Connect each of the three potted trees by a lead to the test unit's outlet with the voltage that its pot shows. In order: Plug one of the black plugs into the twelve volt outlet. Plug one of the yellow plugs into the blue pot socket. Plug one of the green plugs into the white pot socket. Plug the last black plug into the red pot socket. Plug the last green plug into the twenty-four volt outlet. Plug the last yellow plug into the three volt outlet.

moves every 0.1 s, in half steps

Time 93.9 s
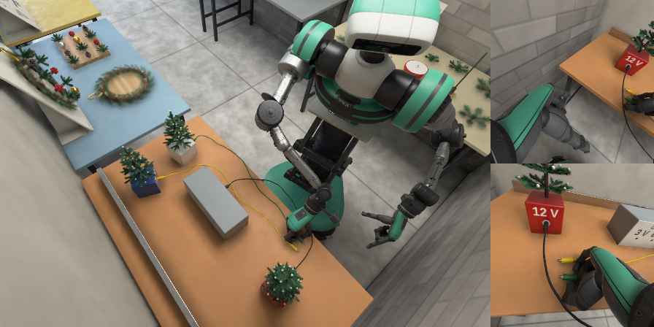C559 R553749317512591461405500470012t518528606i517566608m506543574r490540566l478539560e523675406 L613731321433572518497474597070t515512623i515397624m507457574r490460566l479461559e698698403

Rt500504500i501495500
Ri501495500
Ri500495500
Rt499502500i500495500
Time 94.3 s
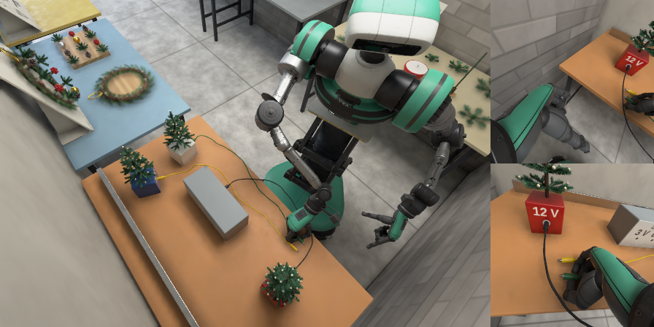C559 R553749317512591461405500470006t518531606i518560607m507543574r490540566l478539560e523675406 L613731321433572518497474597070t515512623i515397624m507457574r490460566l479461559e698698403

Rt499503501i500496501
Rt499504501i500496501
Rt499500500i500499500
Rt500502498i501497498m500500497r500500498l501501498
